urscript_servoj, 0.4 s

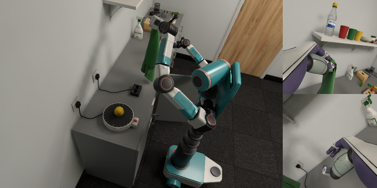R joints -15 61 50 87 119 -56 29, 458 -563 1104, 53 82 -20, 84 -54 0, 35, tips 15 23 122, 23 73 123, 6 73 123, -9 32 78, -19 32 70. L joints 122 -4 -57 67 68 -60 88, 498 -278 1475, 7 -85 -52, -95 10 -29, 0, tips 18 -49 122, 22 -60 122, 5 -43 121, -12 -48 119, -28 -50 106. Torso joints 365. Camera 303 941 2086, 13 -66 -74, -95 -28 9
servoj([-0.2660, 1.0650, 0.8798, 1.5175, 2.0756, -0.9758, 0.5053]) # right
rq_move(160) # right
set_thumb([0.015, 0.023, 0.122]) # right
set_index([0.023, 0.073, 0.123]) # right
set_middle([0.006, 0.073, 0.123]) # right
set_ring([-0.009, 0.032, 0.078]) # right
set_little([-0.019, 0.032, 0.070]) # right
servoj([2.1311, -0.0643, -0.9971, 1.1703, 1.1847, -1.0546, 1.5375]) # left
rq_move(255) # left
set_thumb([0.018, -0.049, 0.122]) # left
set_index([0.022, -0.060, 0.122]) # left
set_middle([0.005, -0.043, 0.121]) # left
set_ring([-0.012, -0.048, 0.119]) # left
set_little([-0.028, -0.050, 0.106]) # left
set_torso([0.365])

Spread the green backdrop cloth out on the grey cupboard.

set_middle([0.006, 0.073, 0.122]) # right
set_ring([-0.009, 0.031, 0.078]) # right
set_little([-0.018, 0.032, 0.070]) # right
set_thumb([0.022, -0.088, 0.091]) # left
set_index([0.019, -0.032, 0.110]) # left
set_middle([0.005, -0.035, 0.116]) # left
